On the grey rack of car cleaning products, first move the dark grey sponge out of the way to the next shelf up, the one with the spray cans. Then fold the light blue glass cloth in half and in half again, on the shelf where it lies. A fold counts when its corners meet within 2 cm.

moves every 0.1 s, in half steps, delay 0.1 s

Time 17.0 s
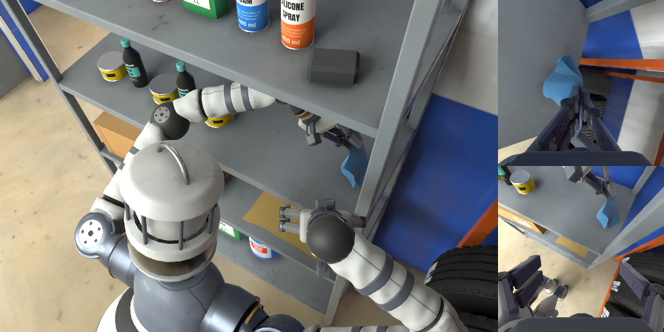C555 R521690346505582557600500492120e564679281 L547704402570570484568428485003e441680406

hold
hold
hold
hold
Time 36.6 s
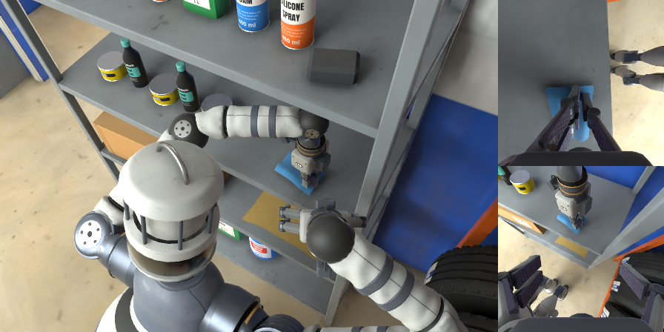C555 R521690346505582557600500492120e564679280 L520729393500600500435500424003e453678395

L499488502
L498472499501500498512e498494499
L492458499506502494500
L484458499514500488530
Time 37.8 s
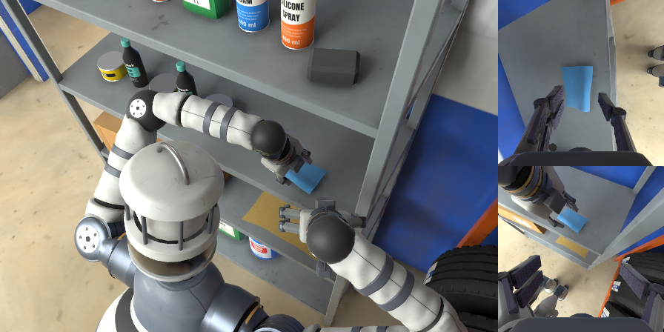C555 R521690346505582557600500492120e564679281 L511714393526592530440540431060e433663400

hold
hold
L484492497499490497508
L466484495501482492519
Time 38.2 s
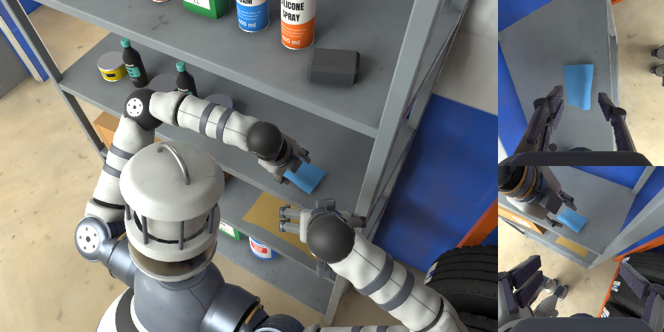C555 R521690346505582557600500492120e564679281 L510714393527591531440541431060e432663400

L447474494500472487500
L441472494500468487531
L437468494500464487500
L435468492500464487511e453484502
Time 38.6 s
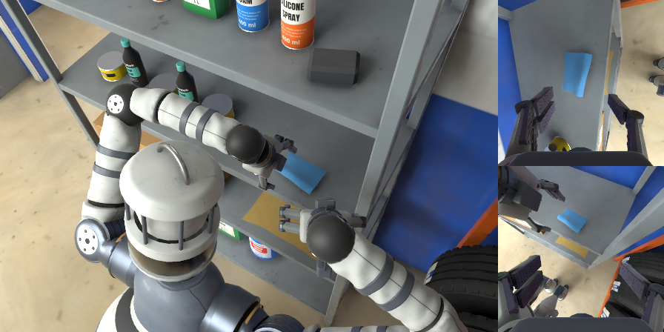C555 R521690346505582557600500492120e564679281 L500709391528589537458546422091e424658400

L433468491495464488500e459502516
L432470491494466487510e459506516
L429472492491466489500e449498507
L426472489489466490510e441492500
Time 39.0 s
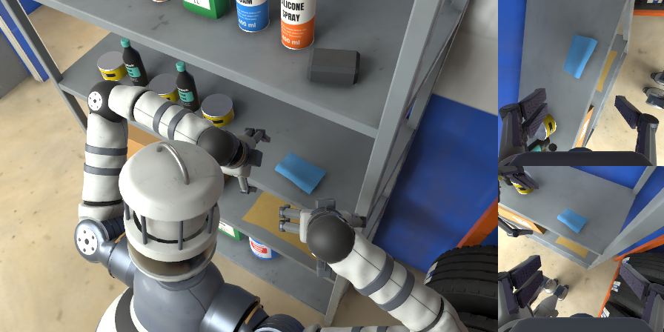C555 R521690347505582557600500492120e564679280 L487703390528587541482547413109e415657401

L428472487487468489500e445496501
L436476490488470492503e456508511
L450482492490478493500e470510509
L468488496492484498500
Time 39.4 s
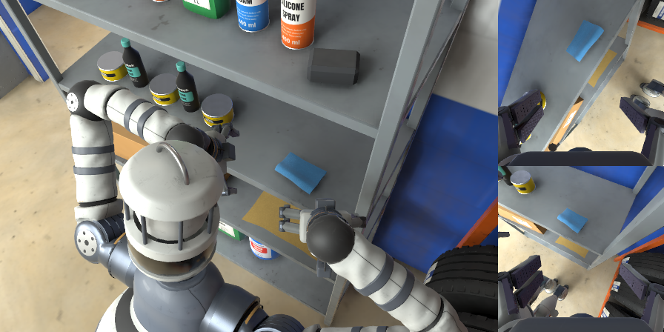C555 R521690346505582557600500492120e564679280 L473698387526588540504540409120e404656402

L484494497496492499500
L494498498
hold
hold
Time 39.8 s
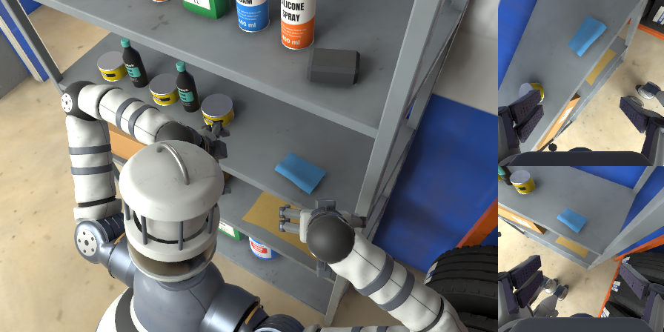C555 R521690346505582557600500492120e564679280 L470697387526588539509538408120e401657402

hold
hold
hold
hold
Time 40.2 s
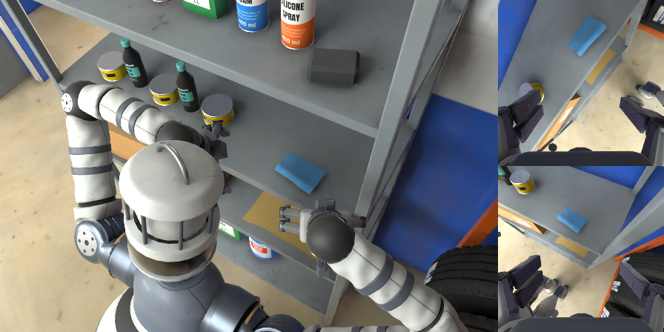C555 R521690346505582557600500492120e564679281 L470697387525588539509538408120e401657402

hold
hold
hold
hold
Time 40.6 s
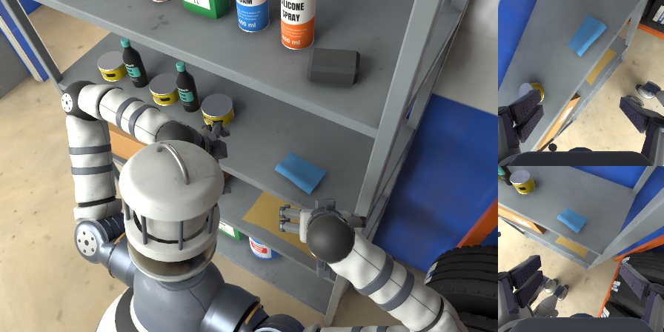C555 R521690346505582557600500492120e564679281 L470697387525588539509538408120e401657402

done
